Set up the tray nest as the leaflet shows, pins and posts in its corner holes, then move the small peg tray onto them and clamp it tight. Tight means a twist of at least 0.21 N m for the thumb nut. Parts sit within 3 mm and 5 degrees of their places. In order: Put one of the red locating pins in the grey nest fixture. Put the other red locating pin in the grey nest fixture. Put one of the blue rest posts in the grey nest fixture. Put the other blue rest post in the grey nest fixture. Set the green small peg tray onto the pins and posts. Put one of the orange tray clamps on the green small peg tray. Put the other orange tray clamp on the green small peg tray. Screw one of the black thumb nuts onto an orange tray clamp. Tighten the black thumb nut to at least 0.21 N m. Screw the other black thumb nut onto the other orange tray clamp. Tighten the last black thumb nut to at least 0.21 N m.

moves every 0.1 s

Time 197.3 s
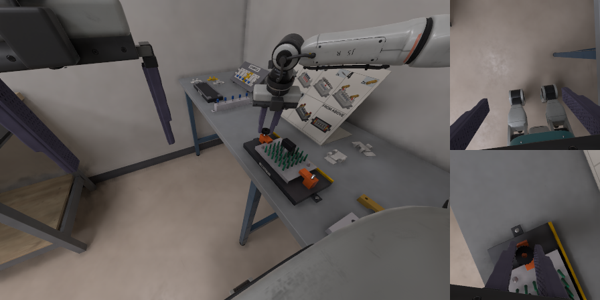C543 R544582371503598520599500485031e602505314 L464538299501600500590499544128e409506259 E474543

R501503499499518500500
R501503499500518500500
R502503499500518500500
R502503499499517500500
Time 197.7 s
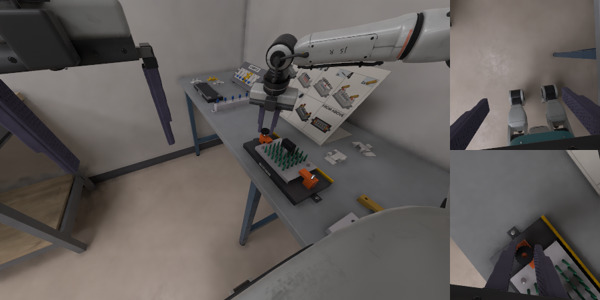C543 R544582370508598519591500459031e598503315 L464538299501600500590499545128e409506259 E474543

R502503499499517500500
R501503499500518500500
R501503499500518500500e492499504
R501503499499518500500
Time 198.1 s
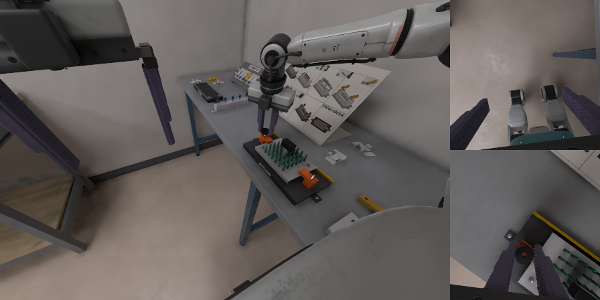C543 R544582369513598516578500437031e595501316 L464538299501600500590499545128e409506259 E474543

R502503500499518500500
R502503500500518500500
R502503499500518500500
R501503499500516500500
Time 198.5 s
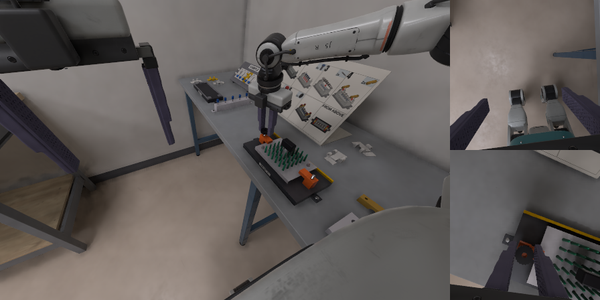C543 R544582369516598512559500419031e591500317 L464538299501600500590499545128e409506259 E474543

R501503499499510500500
hold
hold
R501503500500508500500
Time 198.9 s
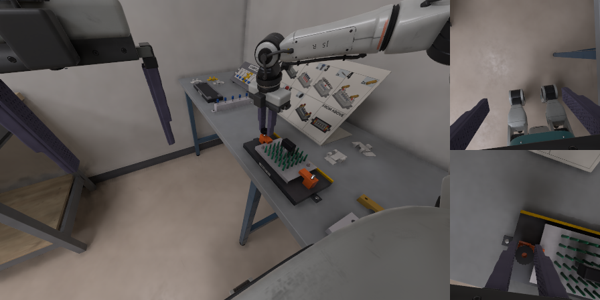C543 R544582369517598511553500415031e590500318 L464538299501600500590499545128e409506259 E474543

R501503499500515500500
R501503499500517499500
R501503499499517499500e493502504
R501503499499518500500
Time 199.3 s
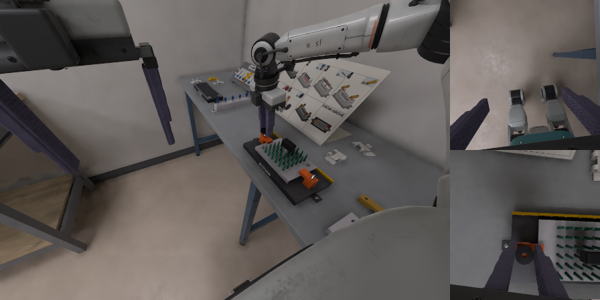C543 R544582368519598506530500405031e587499319 L464538299501600500590499545128e409506260 E474543

R500503499500518500500
R501503499500518500500
R501503499500518500500
R501503499500517500500
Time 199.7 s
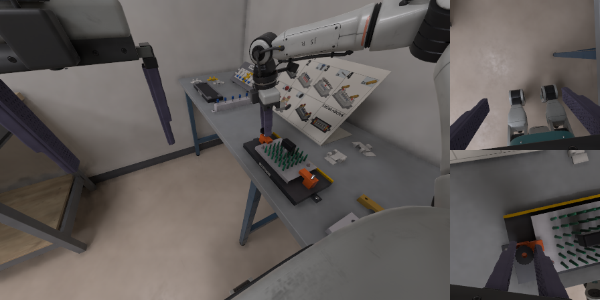C543 R543582368520598501504500400031e584499320 L464538299501600500590499545128e409506260 E474543

R500503499500517500500
R501503499500518500500
R501503499500518500500
R501503499499518500500
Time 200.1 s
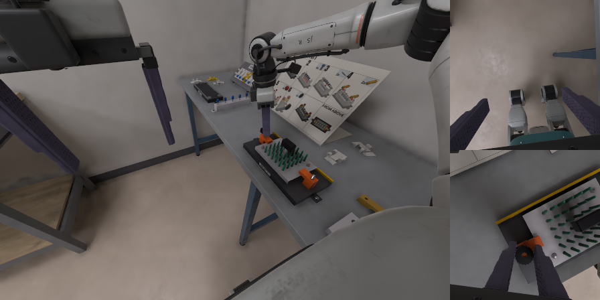C543 R543582367520598496478500402031e582498320 L464538299501600500590499545128e409506260 E474543

R500503499499518500500
R500503499500517500500
R500503499500517500500
R500503500500518500500e499504502
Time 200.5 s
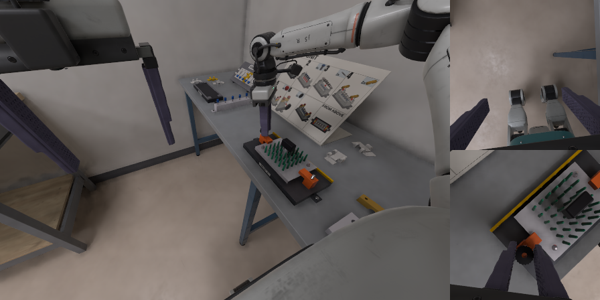C543 R542582367518598491454500411031e580499321 L464538299501600500590499545128e409506260 E474543

R501503500500518500500
R501502500500517500500
R500502499500517500500
R500502499500518500500
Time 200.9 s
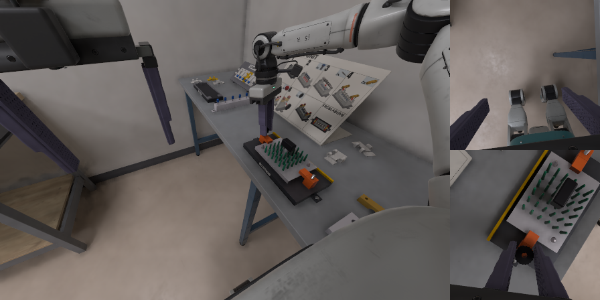C543 R542582367515598487433500426031e579499321 L464538299501600500590499545128e409506259 E474543

R500502499500518500500
R500502499500518500500
R499502500500517500500
R499502500500517500500
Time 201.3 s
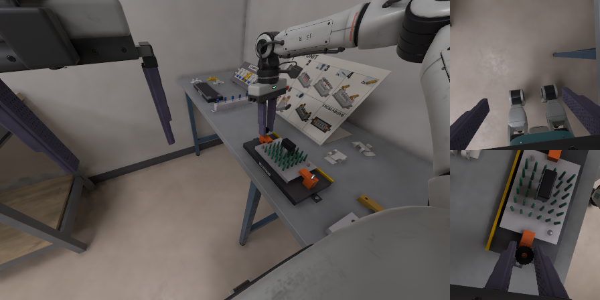C543 R541582367510598483416500446031e579499321 L464538299501600500590499545128e409506259 E474543

R500503500500516500500
R500503500500511500500
hold
hold
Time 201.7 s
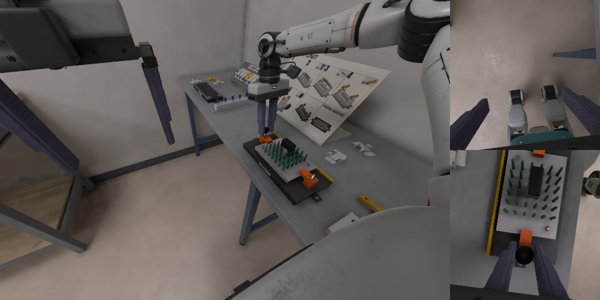C543 R541582367508598482410500457031e579499321 L464538299501600500590499545128e409506260 E474543

R500503500499507500500
R500503500499514500500
R500503500500517500500e505503500
R500503500500518500500
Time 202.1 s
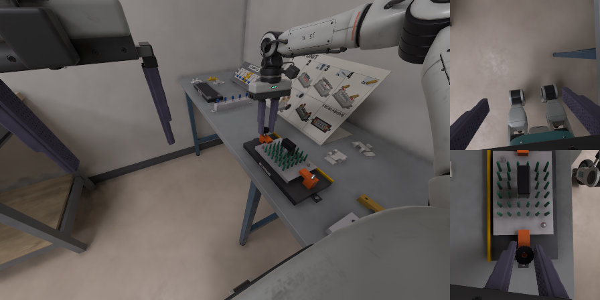C543 R540582367505598481403500475031e580500321 L464538299501600500590499545128e409506260 E474543

R500503499500518500500
R500503499500517500500
R500503500500517500500
R500503500499518500500
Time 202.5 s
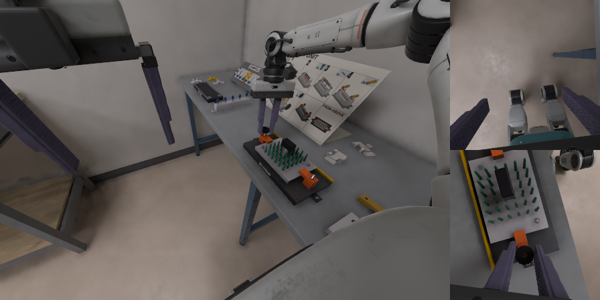C543 R540582368499598480400499501031e582499321 L464538299501600500590499545128e409506260 E474543

R500503500499518500500
R500503500500517499500
R500503500500517499500
R500503500500518500500
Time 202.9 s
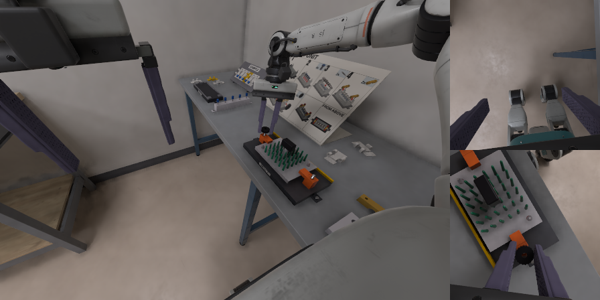C543 R539582368495598481403500526031e583498320 L464538299501600500590499545128e409506260 E474543

R500503500500518500500
R500503500500517500500
R500503500499517500500
R500503500499518500500
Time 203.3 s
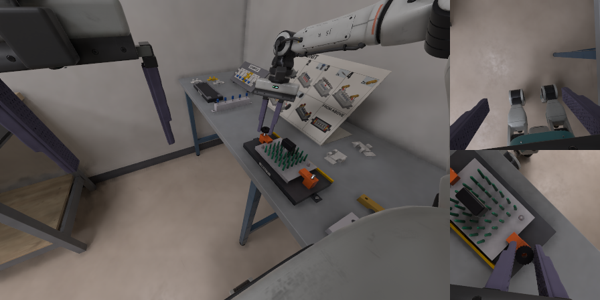C543 R539582369490598483413500550031e585497318 L464538299501600500590499545128e409506259 E474543

R500503500500518500500e508500497
R500503500500517500500
R500503500499517500500
R500503500499517500500
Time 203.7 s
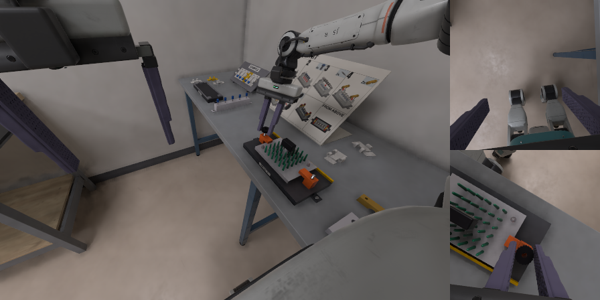C543 R539582370485598486429500570031e588496317 L464538299501600500590499545128e409506259 E474543

R500503500500517500500
R500503500500518500500
R501503500499518500500
R501503500499517500500
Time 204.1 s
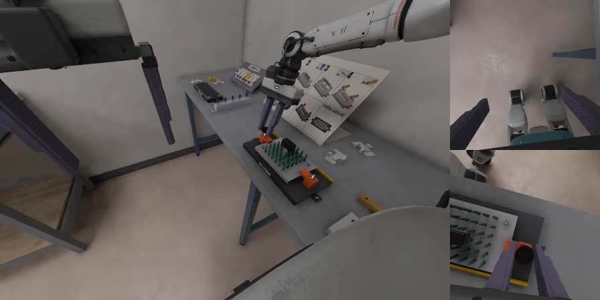C543 R539582370482598490449499586031e590494314 L464538299501600500590499545128e409506260 E474543

R500503500500517499500e507500497
R500503500500518499500
R500503500499518500500e507501497
R501503500499517500500
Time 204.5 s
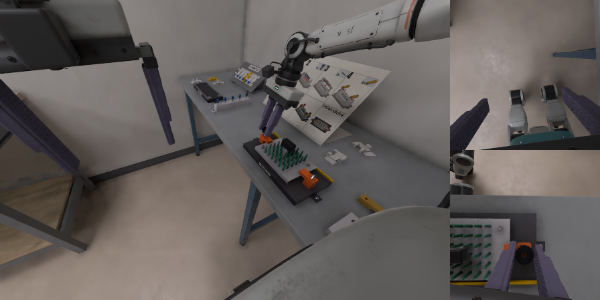C543 R540582371481598495473500596031e593494313 L464538299501600500590499545128e409506260 E474543

R501503501499517500500
R501502501500517500500
R500502500500517500500
R500503500500518500500
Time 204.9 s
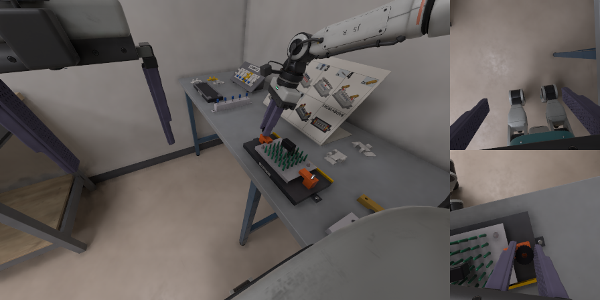C543 R540582371480598500498499600031e593491310 L464538299501600500590499545128e409506259 E474543

R501503500499518500500e503498496
R501503500499517500500e506502498
R501503501499517500500
R500503501500517500500
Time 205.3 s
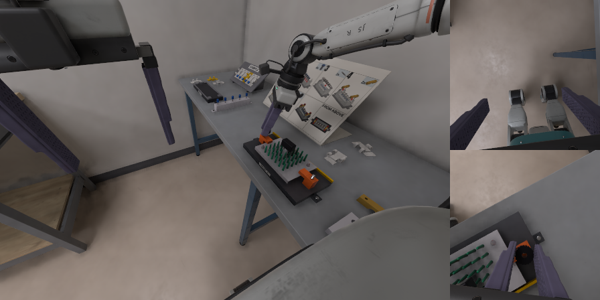C543 R541582372480598505524500597031e594490309 L464538299501600500590499545128e409506260 E474543

R501503500500517500500
R501503500500517500500
R501503500499518500500
R501503500499518499500e493493497
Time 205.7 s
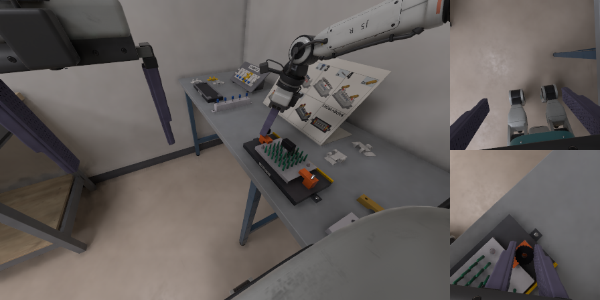C543 R541582372482598510548500588031e592486306 L464538299501600500590499545128e409506260 E474543

R501503500499517499500
R501503500499516500500
R501503500499510500500
R501503500500504500500
